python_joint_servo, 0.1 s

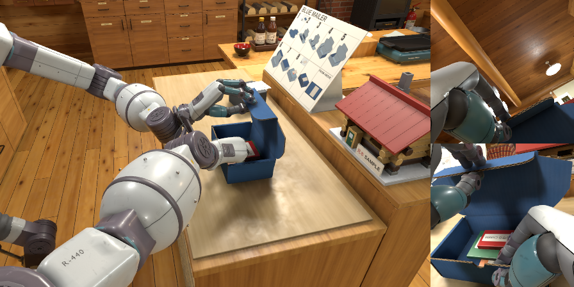R joints 97 54 -85 112 40 -33 96, 748 -66 842, 5 68 -73, 100 -7 0, 0, tips 22 46 152, 28 63 154, 7 63 153. L joints 79 30 -72 107 -59 -64 96, 833 -29 982, 97 -10 -24, -24 2 -97, 0, tips 22 -49 153, 30 -67 154, 5 -68 154. Torso joints 383. Base. Camera 538 -760 1388, 21 79 -57, 96 -26 -1
right.servo_j([1.694, 0.945, -1.483, 1.956, 0.705, -0.581, 1.683])
right.gripper.move(0.000)
right.move_thumb(0.022, 0.046, 0.152)
right.move_index(0.028, 0.063, 0.154)
right.move_middle(0.007, 0.063, 0.153)
left.servo_j([1.387, 0.522, -1.261, 1.861, -1.026, -1.117, 1.684])
left.gripper.move(0.000)
left.move_thumb(0.022, -0.049, 0.153)
left.move_index(0.030, -0.067, 0.154)
left.move_middle(0.005, -0.068, 0.154)
torso.move(0.383)
base.move(0.000, 0.000, 0.000)

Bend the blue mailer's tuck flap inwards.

right.servo_j([1.694, 0.945, -1.484, 1.955, 0.709, -0.581, 1.682])
right.move_thumb(0.024, 0.070, 0.142)
right.move_index(0.029, 0.048, 0.147)
right.move_middle(0.007, 0.053, 0.147)
left.servo_j([1.372, 0.519, -1.262, 1.858, -1.024, -1.125, 1.678])
left.move_thumb(0.022, -0.048, 0.153)
left.move_index(0.031, -0.068, 0.154)
left.move_middle(0.005, -0.069, 0.154)
